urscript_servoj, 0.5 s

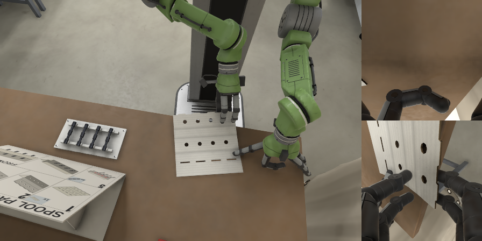R joints -51 -57 66 85 131 79 25, 373 0 39, 60 8 -79, -79 -11 -61, 25, tips 18 -20 147, 18 21 147, -18 21 147, -18 -20 147. L joints -10 -20 57 60 145 98 65, 525 142 -1, 28 4 -96, 8 100 6, 126, tips 18 99 131, 18 -112 119, -18 22 97, -18 103 128. Torso joints 741. Base. Camera 730 -121 692, -45 -4 -89, -7 100 -1
servoj([-0.8875, -0.9944, 1.1441, 1.4833, 2.2861, 1.3763, 0.4433]) # right
rq_move(205) # right
set_thumb([0.018, -0.020, 0.147]) # right
set_index([0.018, 0.021, 0.147]) # right
set_middle([-0.018, 0.021, 0.147]) # right
set_ring([-0.018, -0.020, 0.147]) # right
servoj([-0.1741, -0.3422, 0.9901, 1.0499, 2.5298, 1.7106, 1.1378]) # left
rq_move(0) # left
set_thumb([0.018, 0.099, 0.131]) # left
set_index([0.018, -0.112, 0.119]) # left
set_middle([-0.018, 0.022, 0.097]) # left
set_ring([-0.018, 0.103, 0.128]) # left
set_torso([0.741])
set_base([0.000, 0.000, 0.0000])

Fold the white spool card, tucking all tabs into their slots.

servoj([-0.7073, -0.8768, 1.3909, 1.3294, 2.3549, 1.7541, 0.0148]) # right
rq_move(207) # right
set_index([0.018, 0.020, 0.146]) # right
set_middle([-0.018, 0.020, 0.147]) # right
servoj([-0.2180, -0.3328, 0.9648, 1.0285, 2.4565, 1.6834, 1.1906]) # left
set_index([0.018, -0.096, 0.135]) # left
set_middle([-0.018, 0.021, 0.097]) # left
set_ring([-0.018, 0.104, 0.128]) # left
set_base([0.000, 0.000, -0.0002])
